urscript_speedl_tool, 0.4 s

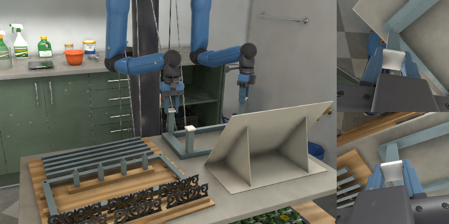R 22 509 1310, 0 100 0, 97 0 24, 33. L 362 497 1447, 0 100 0, -49 0 -87, 33. Base. Camera 1492, 1 37 93, 100 -2 0

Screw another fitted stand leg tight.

speedl(in_tool([0.000, 0.000, 0.000, 0.00, 0.00, 0.00]), a=5) # right
rq_move(255) # right
speedl(in_tool([0.010, -0.005, -0.006, 0.00, -0.01, -1.43]), a=5) # left
rq_move(255) # left
set_base([0.000, 0.000, 0.000])
